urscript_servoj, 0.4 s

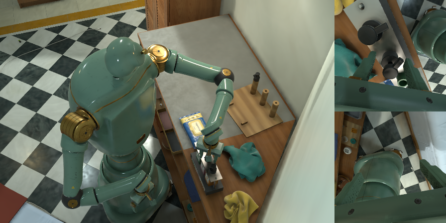R joints 19 36 -53 117 70 -115 96, 301 -170 764, 0 0 -100, 0 -100 0, 110. L joints 84 31 -88 102 113 -107 31, 455 116 949, 0 0 -100, -96 -28 0, 55. Torso joints 354. Base. Camera 873 -654 2423, -39 46 -79, 77 63 -2
servoj([0.3273, 0.6283, -0.9271, 2.0447, 1.2144, -2.0105, 1.6762]) # right
rq_move(0) # right
servoj([1.4642, 0.5454, -1.5379, 1.7860, 1.9678, -1.8618, 0.5475]) # left
rq_move(128) # left
set_torso([0.354])
set_base([0.000, 0.000, 0.0000])

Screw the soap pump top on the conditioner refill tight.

servoj([0.3265, 0.6280, -0.9273, 2.0435, 1.2129, -2.0087, 1.6744]) # right
servoj([1.4633, 0.5452, -1.5438, 1.7843, 1.9606, -1.8530, 0.5922]) # left
set_base([0.000, 0.000, -0.0001])
